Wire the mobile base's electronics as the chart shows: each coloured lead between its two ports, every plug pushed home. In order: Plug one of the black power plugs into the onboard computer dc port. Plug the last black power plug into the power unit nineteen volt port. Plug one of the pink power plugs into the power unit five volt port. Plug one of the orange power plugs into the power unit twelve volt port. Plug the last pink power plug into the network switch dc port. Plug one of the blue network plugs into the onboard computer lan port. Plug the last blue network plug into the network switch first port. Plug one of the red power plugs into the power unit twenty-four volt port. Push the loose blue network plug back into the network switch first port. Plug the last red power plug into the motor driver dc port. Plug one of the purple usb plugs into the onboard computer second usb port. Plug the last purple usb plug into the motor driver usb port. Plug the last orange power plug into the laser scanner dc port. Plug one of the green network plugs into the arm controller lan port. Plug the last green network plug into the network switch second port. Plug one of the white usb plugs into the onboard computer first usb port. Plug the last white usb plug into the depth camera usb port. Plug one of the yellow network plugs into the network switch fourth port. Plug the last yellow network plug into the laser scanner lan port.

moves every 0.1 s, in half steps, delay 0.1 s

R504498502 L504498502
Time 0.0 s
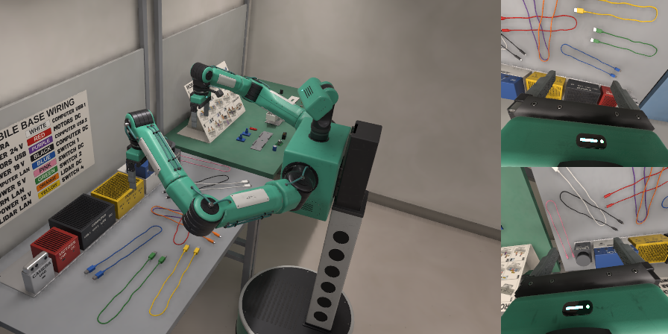C532 R465716681500600500467500406110e521701744 L426717566500600500467500406110e484702504

B500503500
B499511499
R502498498 L502498498 B498521498
B497532498
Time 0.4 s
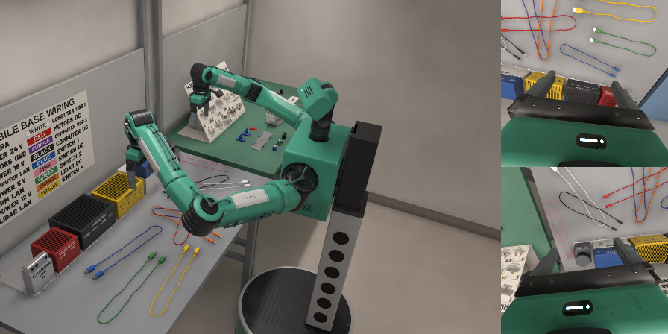C532 R464716680500600500467500406110e520701742 L426717564500600500467500406110e484702503

B496542498
B496551496
B496557496
B495563496
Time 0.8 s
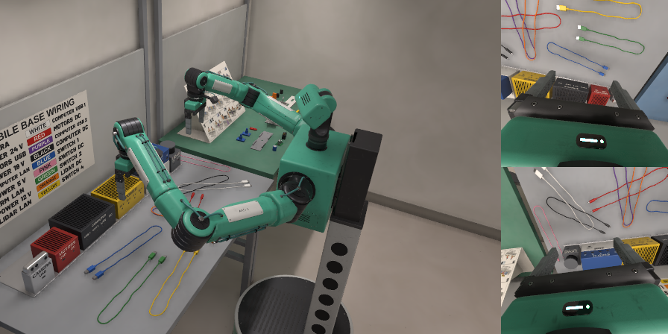C532 R460716662500600500466500406110e517701727 L421717547500600500466500406110e479702487

B494567495
B494569495
B494569495
B495568496
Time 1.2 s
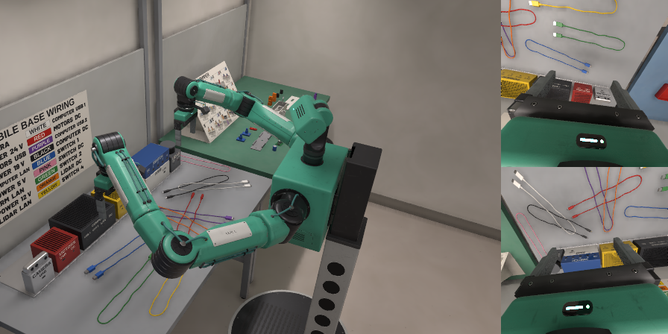C532 R453716636500600500465500406110e512701701 L412717521500600500465500406110e470702462

B495564496
B495559496
B495551496
B496543497
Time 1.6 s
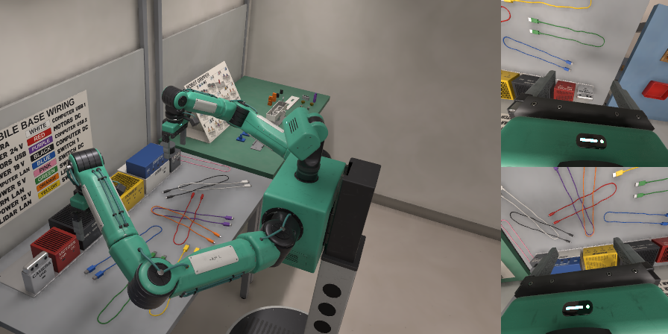C532 R446716612500600500463500407110e506701676 L404718498500600500464500407110e461702438

B497534498
B498523499
B499512499
hold
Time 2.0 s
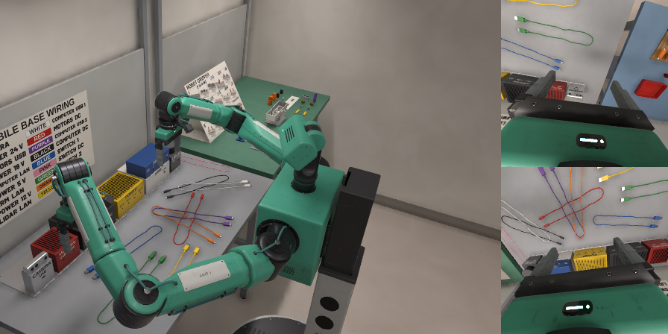C532 R443716601500600500463500407110e503701662 L400718487500600500463500407110e456702424

hold
hold
hold
R502498496
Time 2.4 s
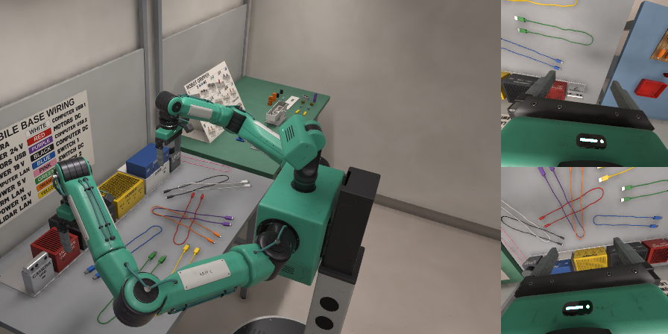C532 R444716601500600500463500407110e502701661 L401717488500600500463500407110e455702423

L502498500 E490496
L504496504 E466486
E436475
E416467
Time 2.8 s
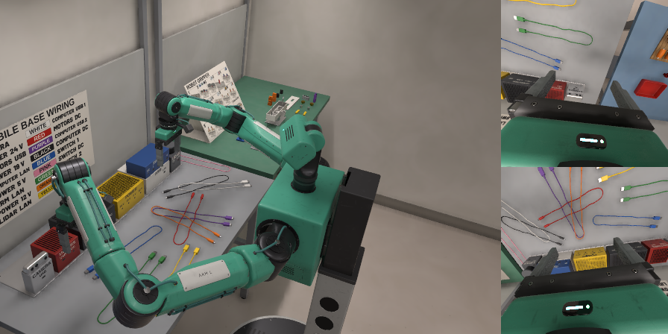C532 R443716601500600500463500407110e502701661 L400717487500600500463500407110e455702423

E416467
E440476
hold
hold
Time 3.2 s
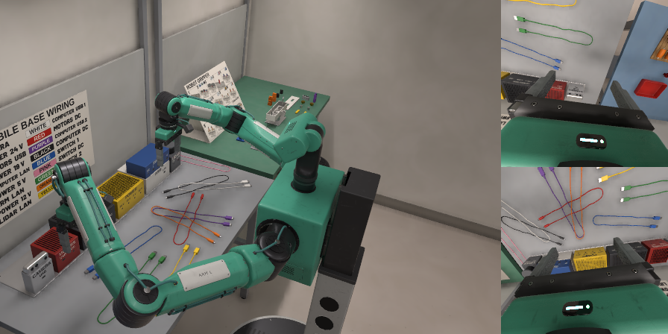C532 R443716601500600500463500407110e502701661 L400717487500600500463500407110e455702423

hold
hold
hold
hold
R516506519501498502497e519496520 L515518494503506507493e517502478
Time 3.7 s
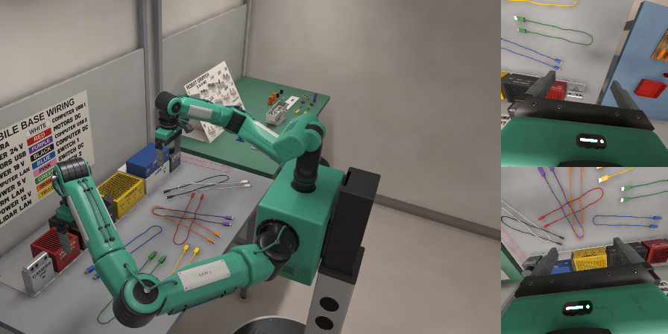C532 R443716601500600500463500407110e502701661 L400717487500600500463500407110e455702423

R533516538502496506492e545486546 L529540486505512513480e537510453
R551524561504494509500e574476569 L547560477510518520500
R563528574505490511495e595466578 L556574473512522525487
R566532581502490510500e607470577 L559584469515524526500
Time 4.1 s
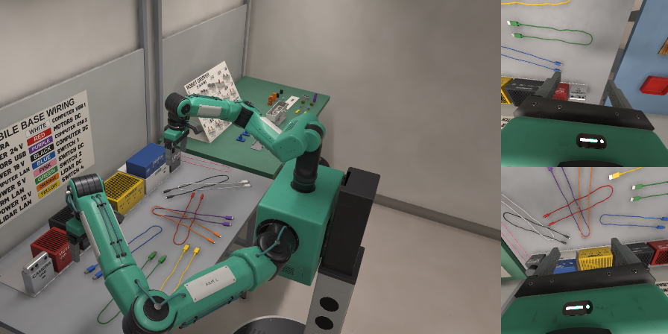C532 R450720610495600502466500406097e511698670 L407727484490599506454500411080e463705414

R564532582502490510495e605494572 L557586470517526526488
R564534582502490510500e597520564 L556584473518526523500
R564536584505490511495 L555578475516522519495
R566536581503492512500 L544556480513516516500
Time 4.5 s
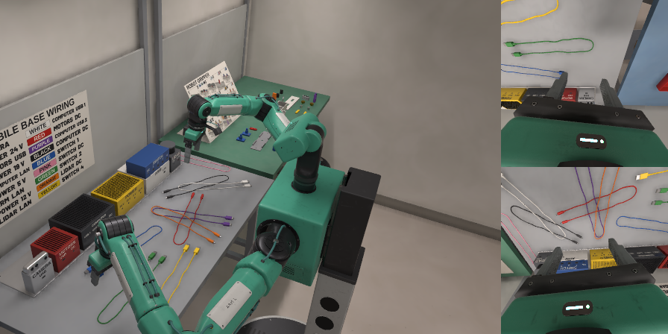C532 R463728627487599503474500404087e533696686 L418746478474594520438500421060e484716397

R565534579502492510495 L531536487509512511500
R564532582502490510500 L517518493
R564532582505490511495
R563534580503490512500
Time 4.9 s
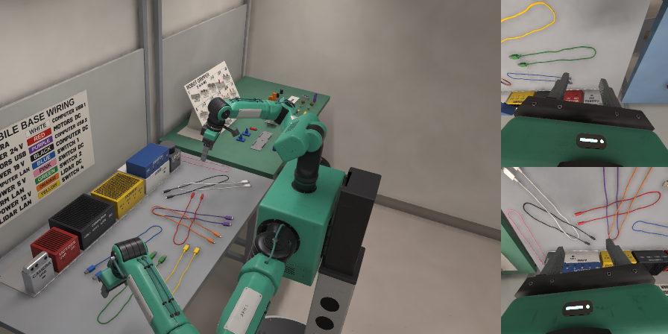C532 R477735644479598504480500402077e556705697 L423753475469591527433500426060e499720390

R565534579502490510494
R565532579502492510500
R564534578503492512495
R564534578501490513500
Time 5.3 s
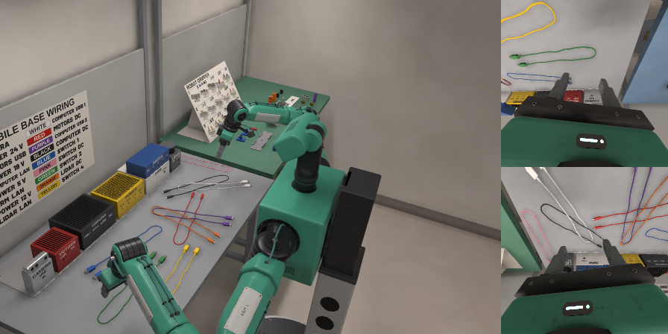C532 R490742661470595504487500401066e582713700 L423753475470591527433500426060e499720390

R564534578501490513496
R561534575502492510500
R556530568502492510500
R543522552501494508500
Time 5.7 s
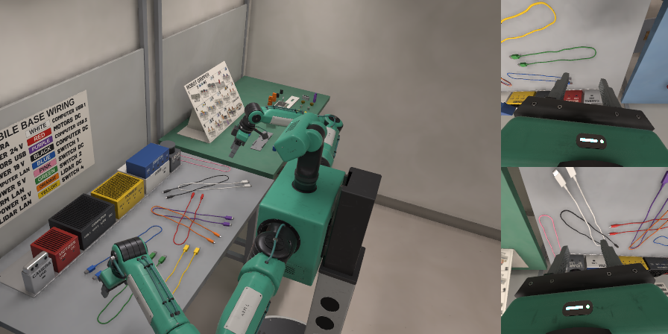C532 R502750677462593502494500400062e609718696 L424753475470591527433500426060e499720390

R529514534500496504500
R515508515501498502500
R507502506500500500503
hold
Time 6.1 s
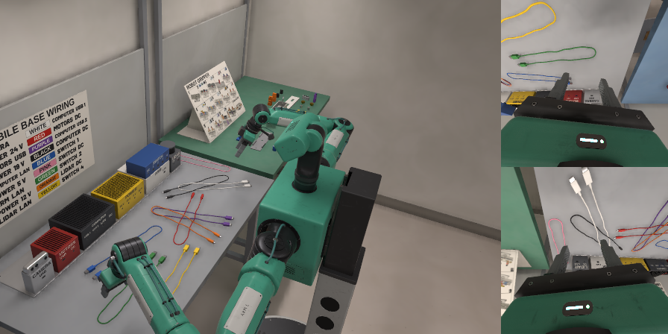C532 R507753684459591501497500400062e621719692 L423753475470591527433500426060e499720390

R502498499500500500495
hold
hold
hold
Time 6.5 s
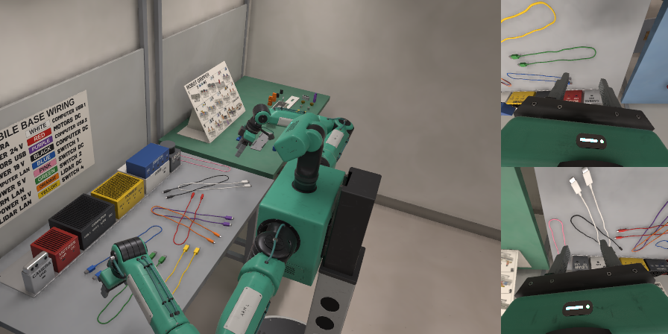C532 R507753684459591501497500400060e621719691 L423753475470591527433500426060e499720390

hold
hold
R501496497
L504498498
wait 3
R482508488500496500503
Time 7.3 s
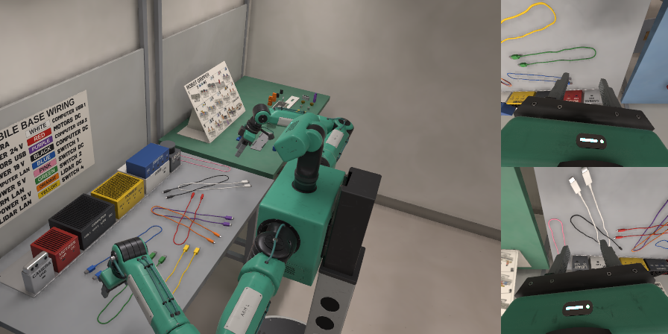C532 R507753683459591501497500400060e621719692 L424753475470591527433500426060e499720390

R457518474501490497493
R431528459500484496500
R415534450500480496490
R409538446500478496500e391496529 Le498502501
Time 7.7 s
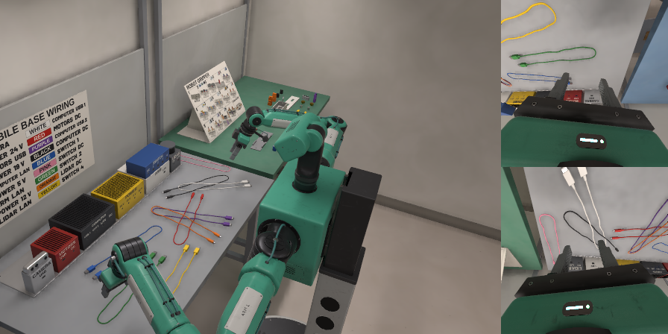C532 R499756679461592499503500400053e611719695 L424753475470591527433500426060e499720390

R410536448501478497495e388494522
R410536448501478497500e388496516
R411540446500478496496
R411538446501478497500
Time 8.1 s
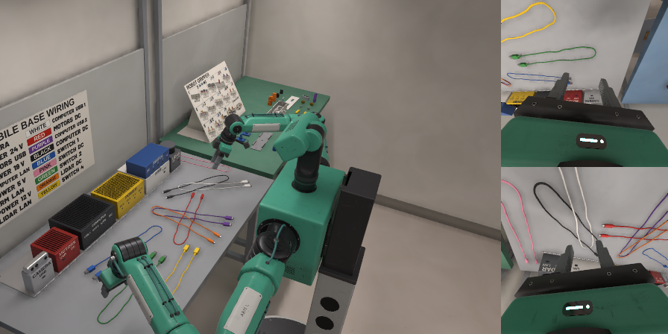C532 R479765668465593493519500402044e587718700 L424753475470591527433500426060e499721390

R411540446501478497496
R410538448503478497500 L502498499
R410538448503478497497
R411536450501478497500e388508474
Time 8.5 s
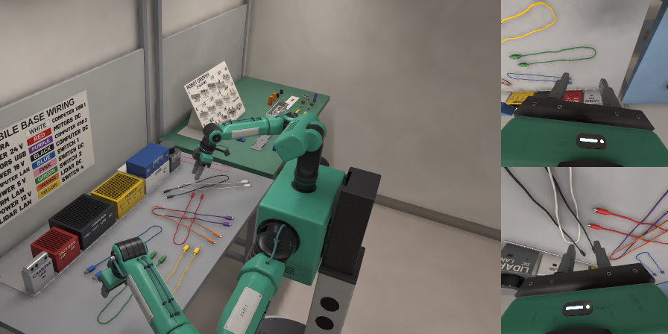C532 R460773656469595488535500406036e563721699 L424753475470591527433500426060e499721390

R419532455501480497500e399510470 Le496498502
R439522467502484499500e422508473
R460514477502488499500e449508480 Le496492502
R483508490
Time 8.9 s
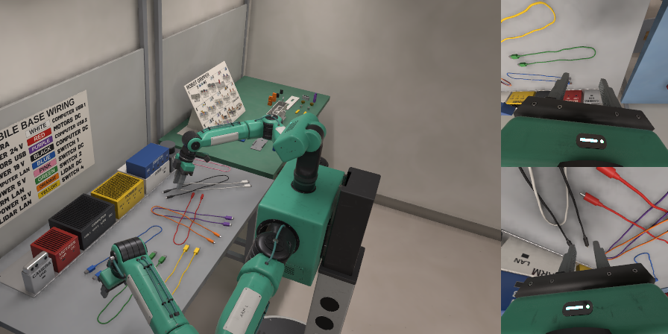C532 R443780647474595485548500412033e542723693 L423753475470591527433500426060e499721390

hold
hold
hold
hold
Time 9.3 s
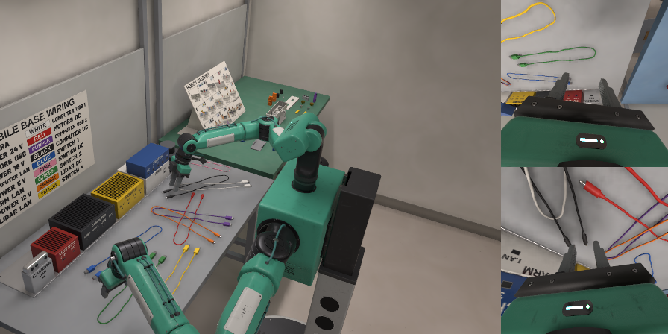C532 R441782645474596485550500414033e539724692 L424753475470591527433500426060e499721390

hold
R503496501
R503496503
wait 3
R496516495500498500495
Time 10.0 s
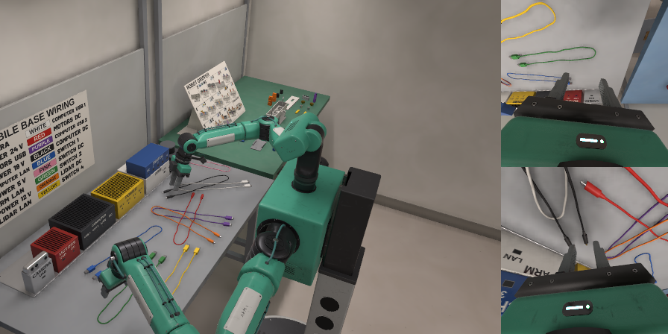C532 R441781646474596485550500414033e540723692 L424753475470591527433500426060e499721390

R492532490500498500492
R489542489
R488540492
R491534493
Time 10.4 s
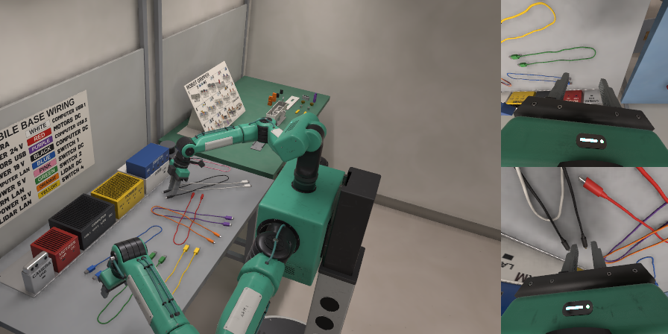C532 R439787644475596485551500414025e537726691 L424753475470591527433500426060e499721390

R496526495
R499512498
R500504500
hold
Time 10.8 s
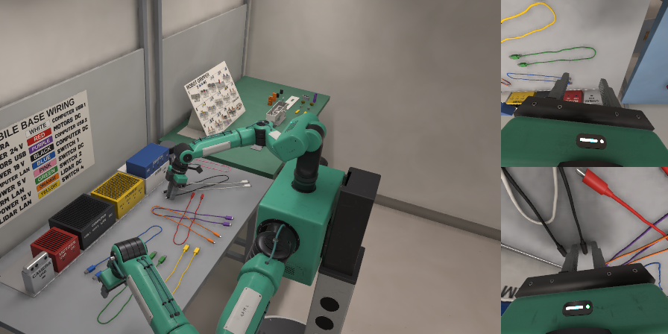C532 R437793643475596485551500414025e536729690 L424753475470591527433500426060e499721390

R502498499500498500474
hold
hold
R503498501
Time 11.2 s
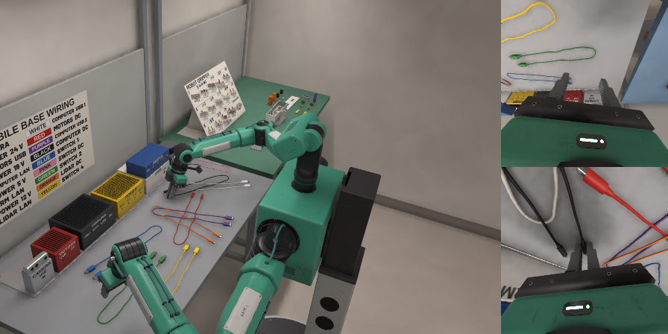C532 R437793643475596485552500414010e535729690 L424753475470591527433500426060e499721390

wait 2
R503476501500502500500
R504448500500504500500e501476502
R509420496500512500500e504460505
R510406487500522500500e504456505
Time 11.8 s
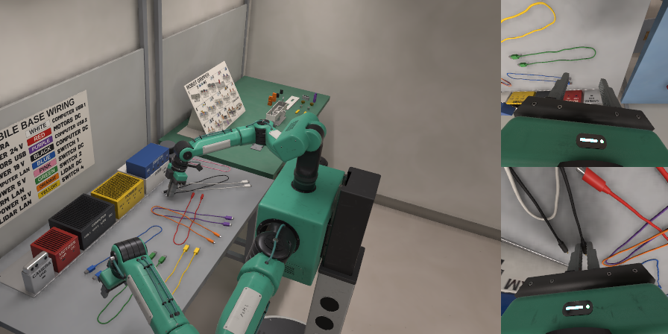C532 R437788643475596485551500414010e536727690 L423753475470591527433500426060e499720390

R502410469500530500500e484460493
R490422450500534500500e462464481
R476452426500534500500e439472467
R464480407498532501500e420484453
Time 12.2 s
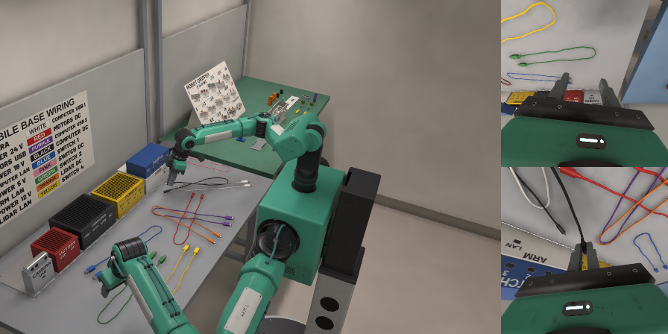C532 R437770637472596491532500405010e533718689 L424753475470591527433500426060e499720390

R456494397500530500500e412492443
R455496395500530500500e411492435
R458498396499530503500e412494428
R458498396499530503500e416494422
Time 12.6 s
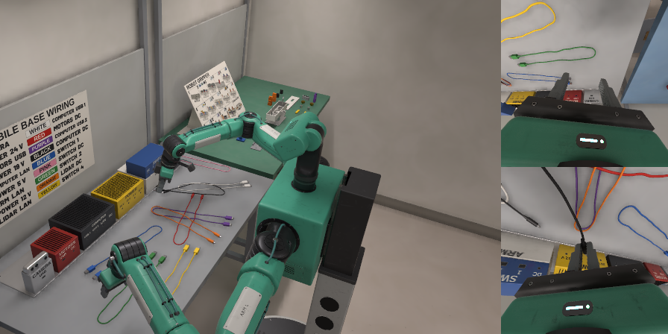C532 R429768616471596497510500401010e516715678 L423753475470591527433500426060e499720390

R457496399498530501500e420492416
R457500399500530500500
R456504403501532502500
R454510409501532502500
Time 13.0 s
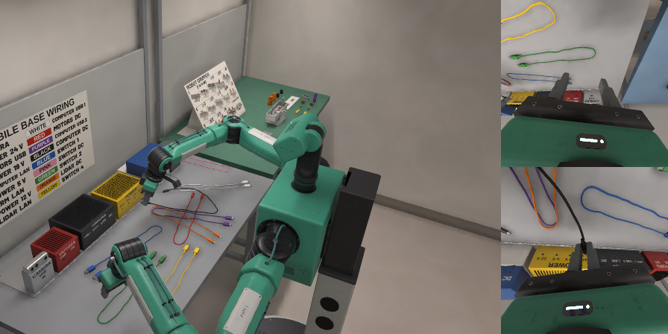C532 R419768595471596503488500401010e499713660 L423753475470591527433500426060e499721390

R452528440501530502500
R449546471498528501500e463520431
R447554502498520501500e476530452
R447550517499512503500e482532462
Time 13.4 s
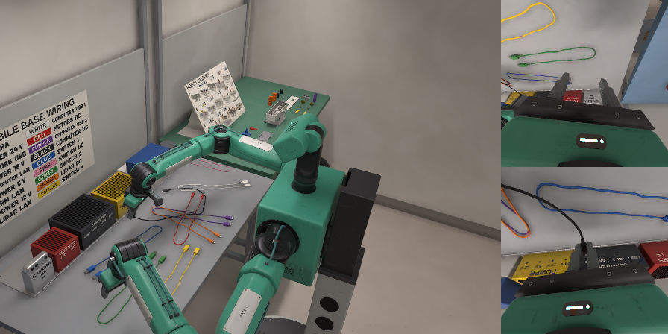C532 R409774580473596510466500406010e489716642 L423753475470591527433500426060e499721390

R455540523
R468524517
R483510511
hold
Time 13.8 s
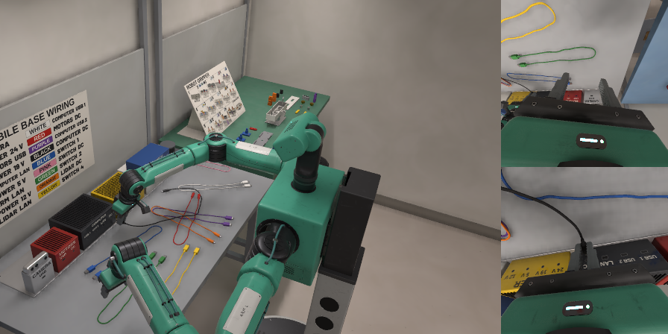C532 R399782583473596511461500408010e486721636 L423753475470591527433500426060e499720390

hold
hold
hold
R502498504
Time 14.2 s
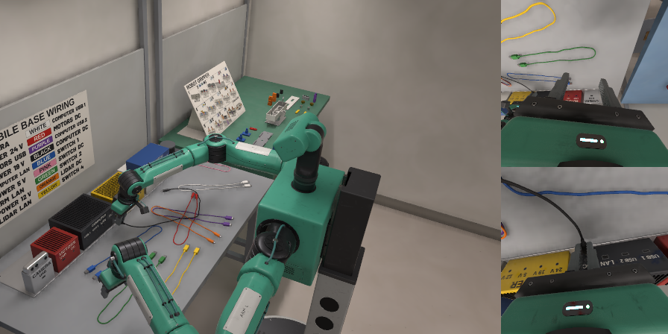C532 R398783584472595511461500408010e486722636 L424753475470591527433500426060e499720390

R493498509
R486498514501500502500
R484498513
R485498511
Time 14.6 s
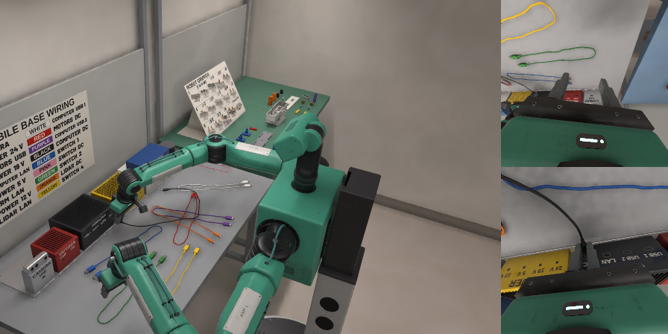C532 R396783585472595511461500408010e486722636 L424753475470591527433500426060e499720390

R487498510
R487498510501500502500
R485496511
R483496511
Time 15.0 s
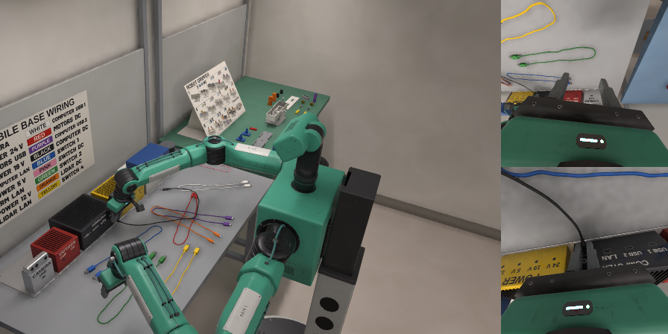C532 R393783587472595511461500408010e485723634 L424753475470591527433500426060e499720390

R485496511502502504500 L501498502
hold
R492496507502500506500
hold
